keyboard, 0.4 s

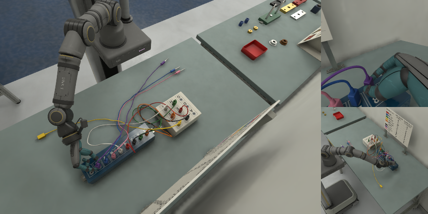R -173 665 111, 76 61 -23, -26 -4 -97, 5, tips 13 27 104, 13 51 105, 6 38 52. Base. Camera 747, 8 87 48, 100 -10 0

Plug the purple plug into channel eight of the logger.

> f12 w1 x5 thumb 1 10 -4 index 1 -9 -5
